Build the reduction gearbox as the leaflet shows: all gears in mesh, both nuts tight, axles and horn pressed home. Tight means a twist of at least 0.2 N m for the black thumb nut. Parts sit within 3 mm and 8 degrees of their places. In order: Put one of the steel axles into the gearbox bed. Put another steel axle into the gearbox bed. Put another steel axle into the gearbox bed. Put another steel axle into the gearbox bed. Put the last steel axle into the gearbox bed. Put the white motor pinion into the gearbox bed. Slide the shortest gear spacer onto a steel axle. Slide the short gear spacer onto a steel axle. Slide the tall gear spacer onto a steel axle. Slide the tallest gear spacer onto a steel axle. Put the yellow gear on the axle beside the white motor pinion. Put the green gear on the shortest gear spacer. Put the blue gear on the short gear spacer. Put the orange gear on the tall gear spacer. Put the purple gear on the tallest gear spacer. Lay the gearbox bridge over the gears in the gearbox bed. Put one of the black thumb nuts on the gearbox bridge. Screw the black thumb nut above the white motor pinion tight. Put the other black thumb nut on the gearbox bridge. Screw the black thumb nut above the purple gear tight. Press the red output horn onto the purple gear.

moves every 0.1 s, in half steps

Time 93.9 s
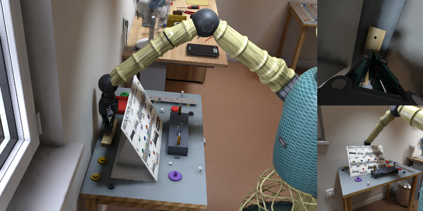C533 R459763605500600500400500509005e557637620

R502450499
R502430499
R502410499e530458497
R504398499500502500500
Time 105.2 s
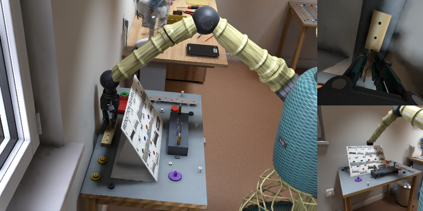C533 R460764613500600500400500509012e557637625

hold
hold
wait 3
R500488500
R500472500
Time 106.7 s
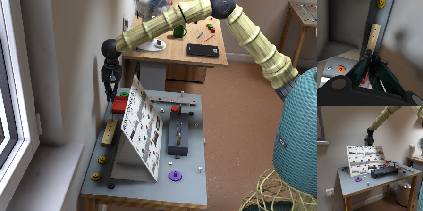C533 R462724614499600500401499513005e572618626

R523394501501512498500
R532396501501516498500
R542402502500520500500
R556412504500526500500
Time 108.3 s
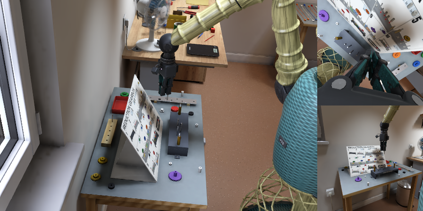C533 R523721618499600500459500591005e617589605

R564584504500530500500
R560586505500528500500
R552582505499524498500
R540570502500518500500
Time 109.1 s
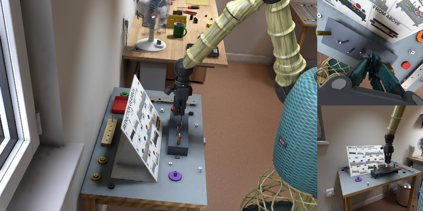C533 R539746619500600500485500599005e610593602

hold
hold
R500512500
R500522500
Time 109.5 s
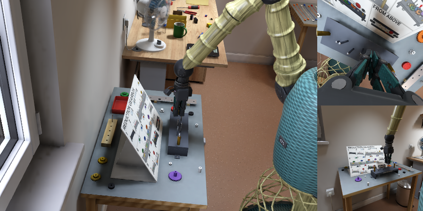C533 R539748618500600500485500599005e609593602

R501522502
R501516502
R500510500500506500500
R500508500502514499500
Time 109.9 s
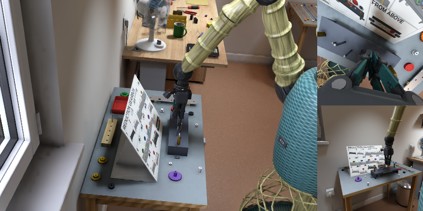C533 R539752619500600500488500599005e605595602

R501506502502518499500
R501506502500520500500e494506481
R501506504500518500500
R501504502500516500500
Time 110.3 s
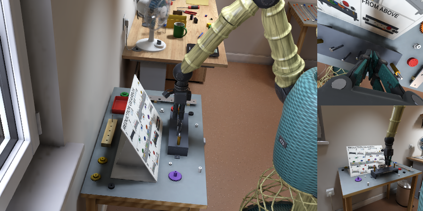C533 R539753619500600500502500600005e604596598

R501504502500512500500
R501502502
hold
hold
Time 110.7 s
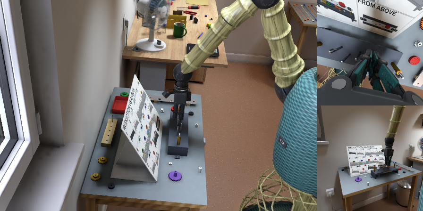C533 R539753620500600500506500600005e604597598

R500506500
R500514500
R500516500
R500514500
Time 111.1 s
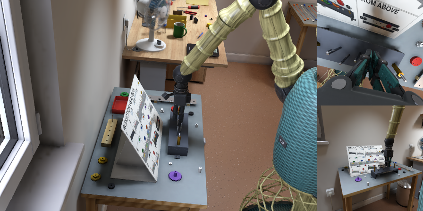C533 R539755619501600500506500600005e602597598

R500512500
R500514500
hold
R501512502
hold
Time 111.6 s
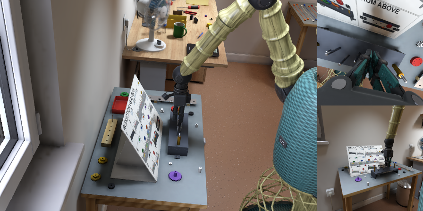C533 R539756619501600500506500600005e601598598

hold
R500502500
R500494500
hold
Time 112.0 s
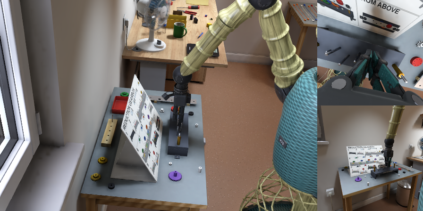C533 R539756619500600500506500600005e601598598

hold
R500494500500500500512
hold
hold
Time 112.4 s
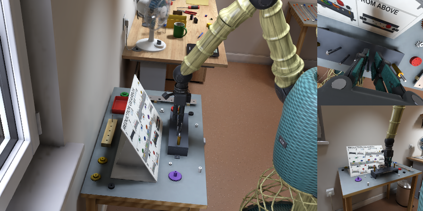C533 R539755619500600500506500600018e602597598

hold
R500500500
hold
hold
hold
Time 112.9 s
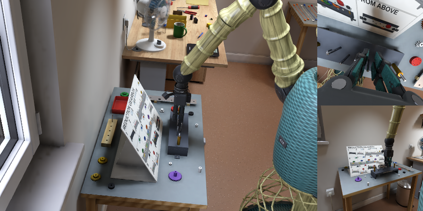C533 R539755620500600500506500600018e602597598

R500490500
R500474500
R500454500
R496436499500496500504
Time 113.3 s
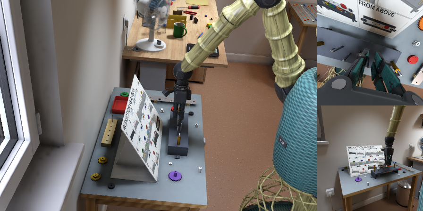C533 R539750620500600500506500600018e607595597

R479422500500488500500e549480489
R460414499500478500500e541482498
R444412500500470500500e527486513
R436414503500464500500
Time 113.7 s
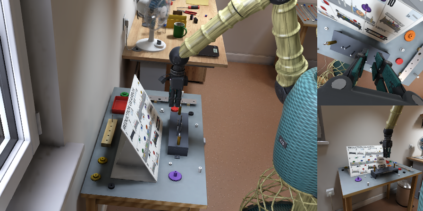C533 R532731620500600500491500600022e616591597

R430418502500462500500
R425420502500460500500
R423424500500456500500
R419428501500454500500
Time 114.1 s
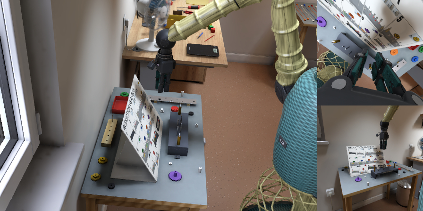C533 R518715620500600500465500594022e615590606

R415434501500452500500
R408442500500450500500e454516547
R404450502498448501500e444524548
R400462501498446501500
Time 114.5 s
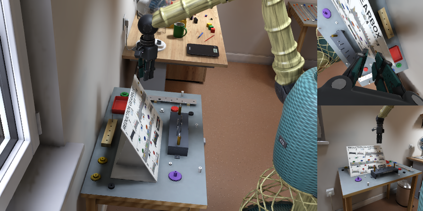C533 R499701621500600501433500575022e606593617

R396484502499444502500
R398506501499444502500
R407536503500448500500
R419562501501454502500
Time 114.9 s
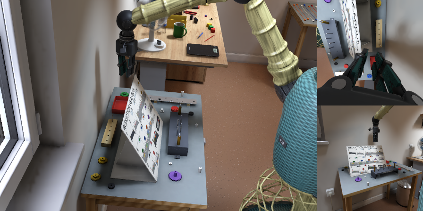C533 R475699622501600500407501537022e588604627

R435586501499464502500
R452598500499472502500
R466604500499480502500
R477608499501486502500
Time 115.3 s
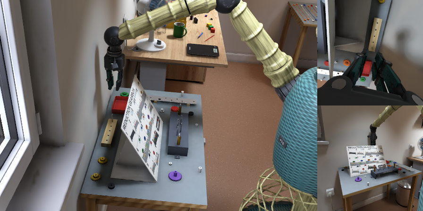C533 R464720623501600500401501515022e574616631

R483610499501490502500
R489608497498492501500e460546498
R494598500e465540496
R498582501e472534498
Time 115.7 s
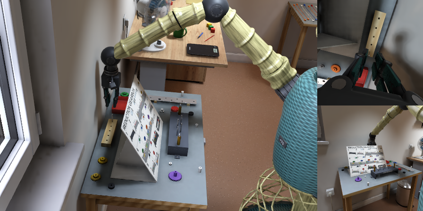C533 R460742622501600500400501509022e565626631

R502556499501500502500e482522501
R501534498
R501514498
hold
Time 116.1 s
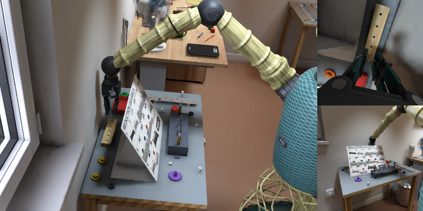C533 R460751622500600500400500509022e562630631

hold
hold
R500500500
R500510500
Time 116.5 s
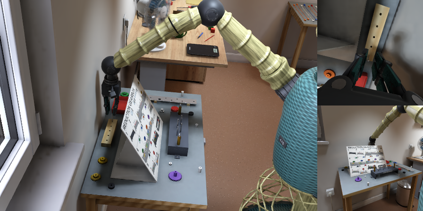C533 R460751622500600500400500509022e562630631

R500526500
R500534500
R500534500
R502530499
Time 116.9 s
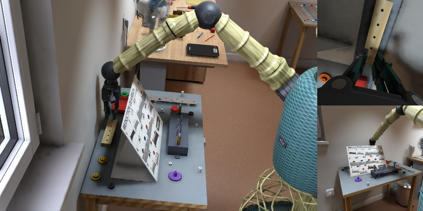C533 R460759623500600500400500509022e560633631

R502526499
R501524498
R500520500
R500514500
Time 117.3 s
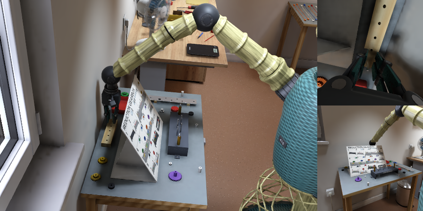C533 R460764623500600500400500509022e558636631

hold
hold
R502498499500500500478
hold
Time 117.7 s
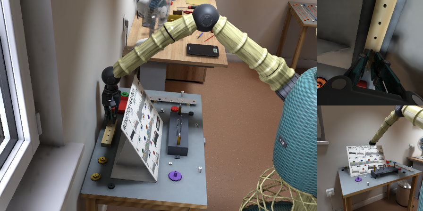C533 R460764622500600500400500509016e558636631

hold
hold
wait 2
R500488500
R500474500
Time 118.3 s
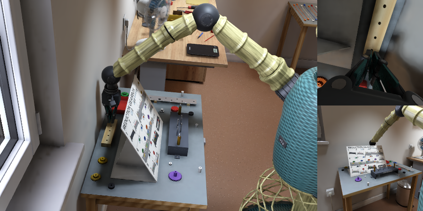C533 R460763623500600500400500509005e558636631

R501452498
R501430498
R502410499
R502398501
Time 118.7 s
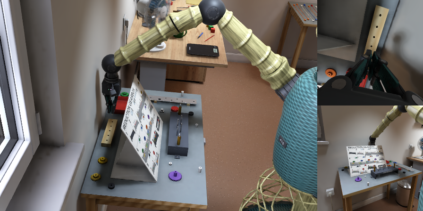C533 R461746622500600500400500510005e563629632

R504392501500502500500
R508390500500504500500e539454492
R512392498499506498500
R516392497501508498500
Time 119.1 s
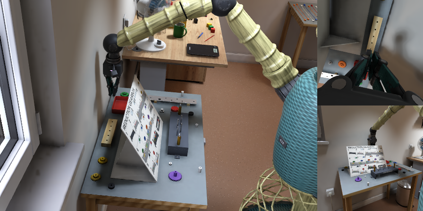C533 R463722622500600500401500513005e572618631

R521396502502512499500
R528396502500514500500
R540400502499520498500
R551408503499526498500
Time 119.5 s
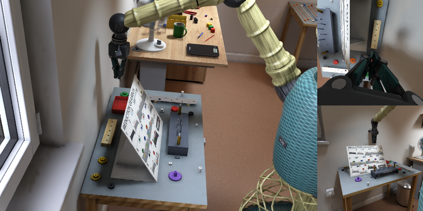C533 R470700623499600500404500526005e583608630

R563430502499532498500
R575454505502538499500
R587486505502544499500
R593512505501548498500e572458462
